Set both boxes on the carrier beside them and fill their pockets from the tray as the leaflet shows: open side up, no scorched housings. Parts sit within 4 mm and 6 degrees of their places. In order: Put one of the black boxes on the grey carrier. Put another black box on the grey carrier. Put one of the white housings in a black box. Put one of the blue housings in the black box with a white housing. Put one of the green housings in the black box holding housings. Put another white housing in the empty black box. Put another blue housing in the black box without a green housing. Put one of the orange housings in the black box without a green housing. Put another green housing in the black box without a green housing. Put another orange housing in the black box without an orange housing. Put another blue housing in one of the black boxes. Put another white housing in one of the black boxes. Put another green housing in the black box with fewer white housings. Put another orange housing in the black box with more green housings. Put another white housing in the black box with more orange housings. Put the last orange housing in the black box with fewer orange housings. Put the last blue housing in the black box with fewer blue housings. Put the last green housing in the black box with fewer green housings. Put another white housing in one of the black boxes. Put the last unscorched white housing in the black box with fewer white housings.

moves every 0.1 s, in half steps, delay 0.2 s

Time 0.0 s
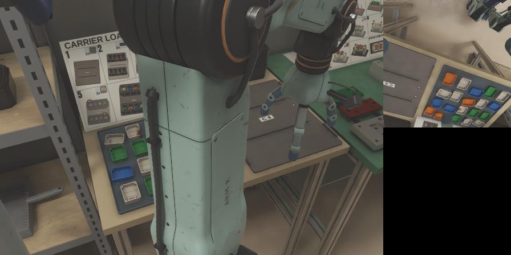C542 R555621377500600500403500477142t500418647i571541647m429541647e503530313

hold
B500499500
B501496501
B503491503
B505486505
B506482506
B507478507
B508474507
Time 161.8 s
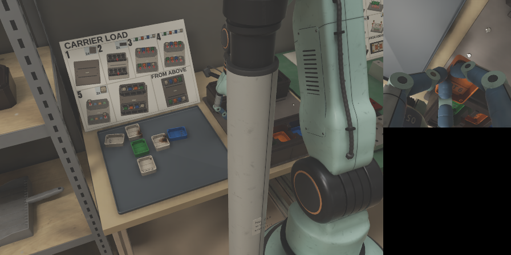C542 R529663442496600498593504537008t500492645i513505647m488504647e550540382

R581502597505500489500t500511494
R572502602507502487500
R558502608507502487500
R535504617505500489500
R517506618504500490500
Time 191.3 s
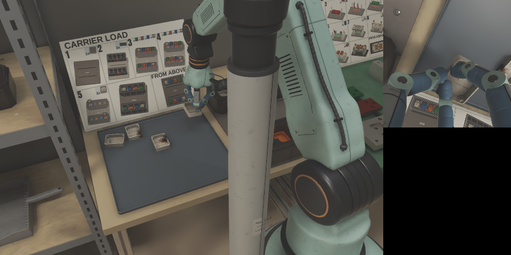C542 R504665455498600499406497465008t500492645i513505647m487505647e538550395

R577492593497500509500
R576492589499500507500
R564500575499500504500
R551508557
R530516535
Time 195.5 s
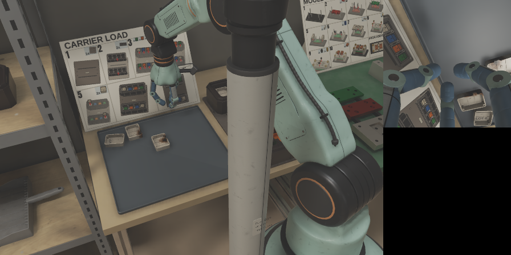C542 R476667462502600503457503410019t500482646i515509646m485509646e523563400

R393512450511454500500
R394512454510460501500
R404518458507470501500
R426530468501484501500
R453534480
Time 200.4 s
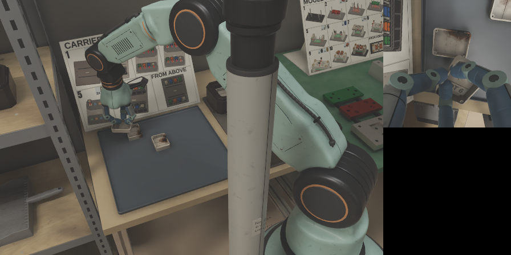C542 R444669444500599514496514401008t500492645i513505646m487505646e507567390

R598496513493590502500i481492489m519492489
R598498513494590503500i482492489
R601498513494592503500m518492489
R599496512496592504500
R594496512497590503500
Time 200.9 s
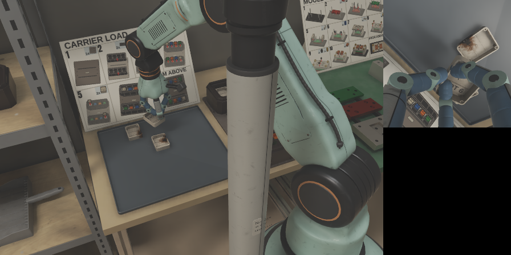C542 R475667448506600505421508439008t500492645i513505646m487505646e521557392

R595496513499590504500
R597496515499588504500
R601496513500592506500
R602498512502590504500
R603498510502590504500
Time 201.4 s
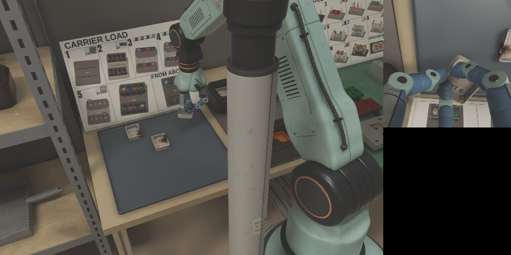C542 R502666452503600499402503518008t500492645i513505646m487505646e535551393

R601498510503590503500
R596496512504590501500
R595496513506590503500
R598496513506588503500
R599494512506590500500
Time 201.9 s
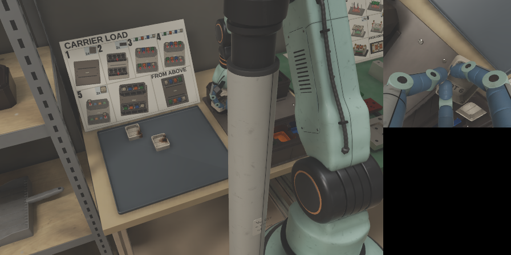C542 R529665455499600502450497586008t500492645i513505646m487505646e547545391

R598494511504590498500
R596496509506588497500
R598496508506590497500
R598496502506590497500
R597496488506590494500
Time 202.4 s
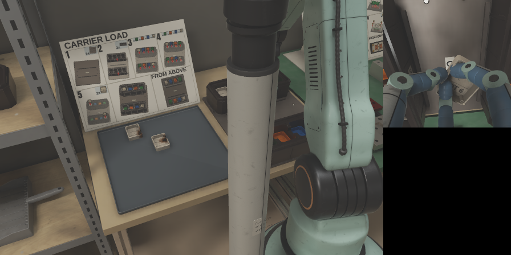C542 R553664458501600507523493597008t500492645i513505646m487505646e557543389

R597498471504588493500
R591500448503574494500
R585504432503560494500
R571508432501536496500
R555512445500514497500
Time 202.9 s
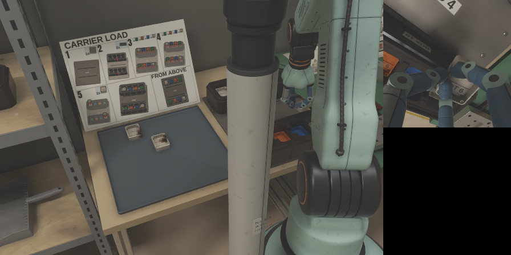C542 R582663450511599506588487545008t500492645i513505646m487505646e564541386

R536516465
R519516483499500499500
R507512493
hold
R500500500
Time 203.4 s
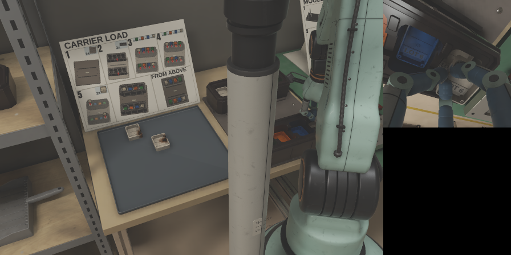C542 R593666440513599505593486535008t500492645i513505646m487505646e567539382

hold
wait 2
R500514500
R501528501
R501530501
R500522500
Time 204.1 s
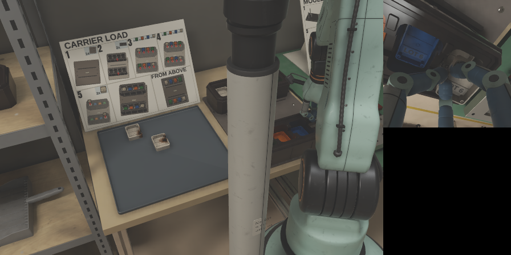C542 R593668439513599505593486535008t500492645i513505646m487505646e567539383

R500512500
hold
R500500500
hold
Rt500509495i483493490m517492490
Rt500505497i487495493m513495493
Rt500497500i495500497m505500497
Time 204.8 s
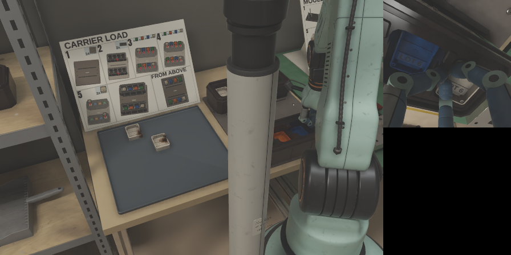C542 R593673439513599505593486535008t500492645i513505646m487505646e568541387

Rt500492502i501503500m499503500
Rt500492501i502504500m498504500
Rt500493502i502504501
R500498500t500494502
R500490500i501501500
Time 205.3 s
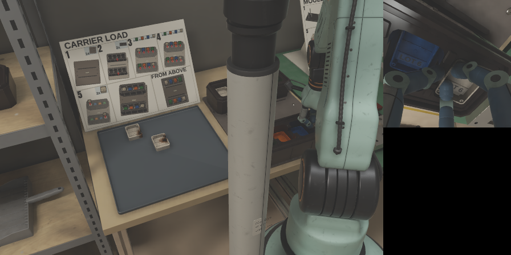C542 R593673440513599505593486535014t500486645i514507646m487507646e568541387

R499476499t500496501
R494450497t500500499
R486430495500500503500t500502499
R457436490496500510500i500499500
R430452486493500516500
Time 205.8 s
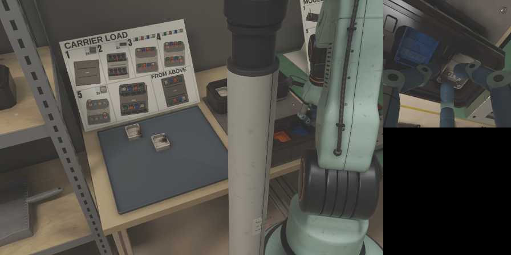C542 R593667439513599505593486535021t500480647i515509646m485509646e567539382

R418470485493500516500
R419480486495498514500
R439490489496498510500
R460496492497500506500
R482498496
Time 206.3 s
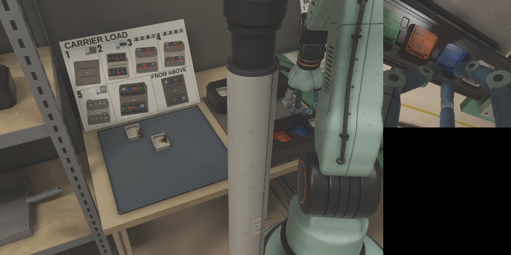C542 R575655436503600501593497536019t500483646i515508646m485509646e562534371

hold
hold
R487500499t500493500i506504500m494503500
R470496496t500481500i516510500m484509500
R443490490t500471500i525515500m474514500
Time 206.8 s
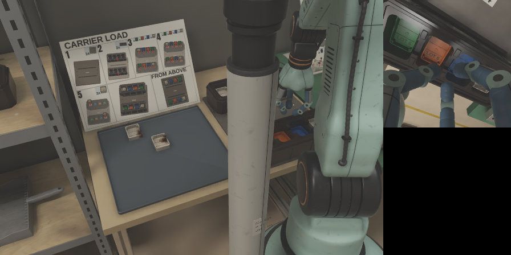C542 R570654435500600500593500536019t500483646i515508646m485509646e561534370

R419486483t500465500i531518500m468518500
R402484478t500467500i530517500m470517500
R393482475
R392480477
R391480478
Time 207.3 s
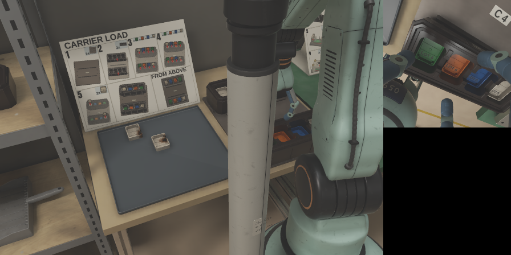C542 R553652431501600500593499536095t500443647i547527647m453527647e559533365

R391480478
R392480480m499501500
R393484481
R398486482
R415488485
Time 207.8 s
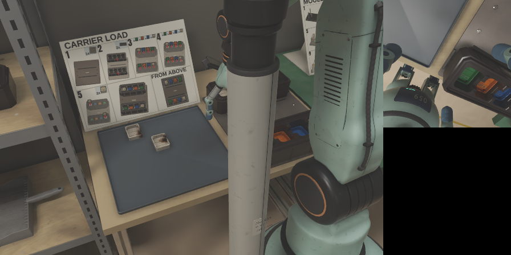C542 R524646425501600501593499536118t500433647i558533647m442533647e555532362

R433490489
R455492493
R472492495
R487496496
hold
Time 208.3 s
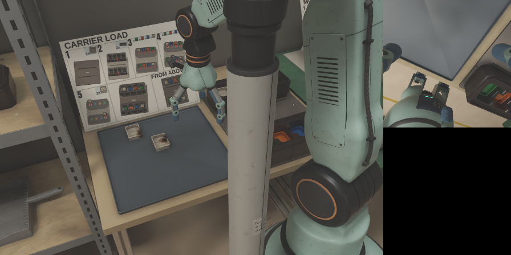C542 R503643422501600500593499536118t500433647i558533647m442534647e550534365

hold
hold
hold
hold
hold
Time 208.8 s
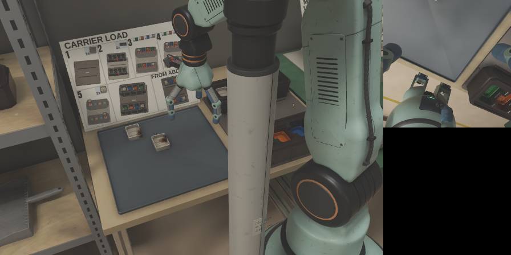C542 R502643421500600500593500536118t500433647i558533647m442534647e550534365

hold
hold
hold
hold
hold
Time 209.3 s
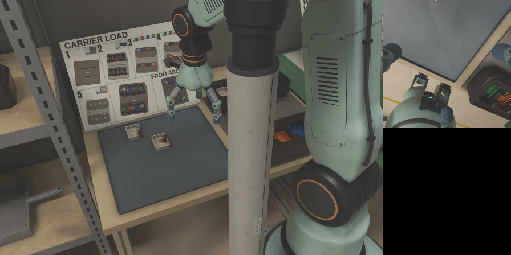C542 R502643421500600500593500536118t500433647i558533647m442534647e550534365

done
